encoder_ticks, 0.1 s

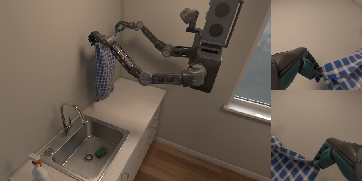R joints 73 7 -14 58 36 -47 -12, 838 -145 1583, 67 27 -69, 65 25 72, 0, tips 13 37 126, 18 51 126, 4 50 125, -12 47 122. L joints 75 17 -18 57 47 -46 -14, 838 224 1586, 68 -25 -69, -65 24 -72, 0, tips 14 -37 125, 19 -51 125, 4 -49 127, -13 -47 122. Torso joints 714. Base. Camera 16 1363 2060, 30 -78 -55, -91 -40 6
2884,2125,1892,2704,2455,1510,1910,0,13,37,126,18,51,126,4,50,125,-12,47,122,2896,2240,1839,2700,2578,1522,1886,0,14,-37,125,19,-51,125,4,-49,127,-13,-47,122,714,0,0,2048

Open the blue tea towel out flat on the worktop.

2910,2128,1859,2629,2482,1572,1895,0,18,65,115,20,35,119,5,44,122,-12,46,122,2906,2221,1841,2625,2610,1573,1822,0,18,-63,114,20,-37,119,5,-40,122,-13,-48,122,714,0,0,2048
